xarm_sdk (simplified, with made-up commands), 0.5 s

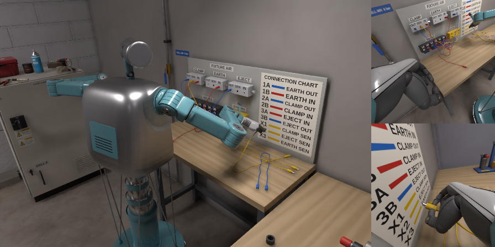R 531 -476 140, 72 -31 -62, -42 -91 -3, 2, tips 17 34 106, 18 58 109, 6 45 63. L 311 353 231, -18 -38 -91, -91 42 0, 8, tips 18 -30 107, 18 -63 108, 6 -43 74. Base. Camera -753 -905 790, 73 54 -41, 57 -82 -6
right.set_servo_cartesian([531.3, -475.6, 140.2, -177.2, -51.8, -27.1])
right.set_gripper_position(19)
right.move_thumb(17.5, 34.1, 105.7)
right.move_index(18.2, 57.6, 108.6)
right.move_middle(6.5, 44.9, 62.7)
left.set_servo_cartesian([311.5, 352.8, 230.7, -179.9, -25.1, -115.2])
left.set_gripper_position(70)
left.move_thumb(17.6, -30.4, 106.6)
left.move_index(18.1, -63.4, 107.6)
left.move_middle(6.5, -43.4, 74.2)
base.move(0.0, 0.0, 0.0)

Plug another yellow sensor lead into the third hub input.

right.set_servo_cartesian([544.1, -360.9, 186.0, -175.1, -56.6, -15.6])
right.set_gripper_position(0)
right.move_thumb(18.5, 43.4, 101.5)
right.move_index(20.3, 46.5, 102.5)
right.move_middle(6.4, 44.4, 63.3)
left.set_servo_cartesian([311.4, 353.1, 230.3, -179.9, -25.1, -115.2])
left.set_gripper_position(72)
left.move_thumb(17.5, -30.4, 106.6)
left.move_index(18.1, -63.2, 107.6)
left.move_middle(6.6, -43.3, 73.9)
base.move(-0.1, -0.2, 0.0)
